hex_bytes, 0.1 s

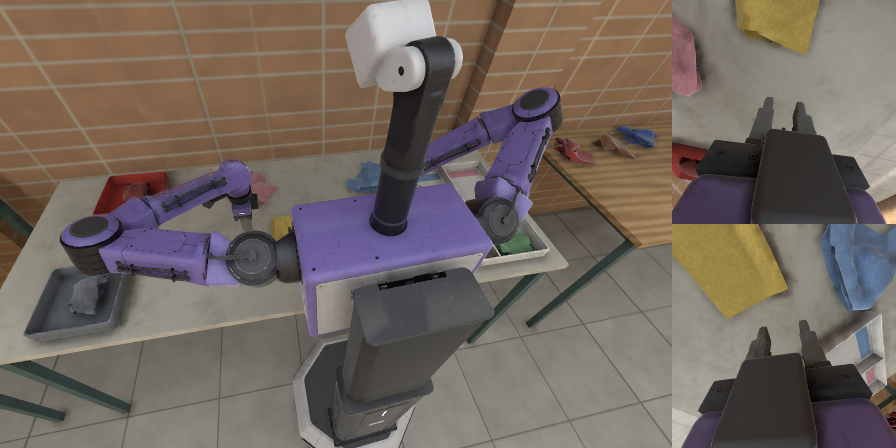R 200 765 765, -7 94 33, 15 -32 94, 43. L -257 748 639, -3 100 8, 20 8 -98, 30. Base. Camera 1667, 2 76 65, 100 -3 0

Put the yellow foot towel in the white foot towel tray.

7F77FF7FE80080080083C800800800800800800ADE800800800
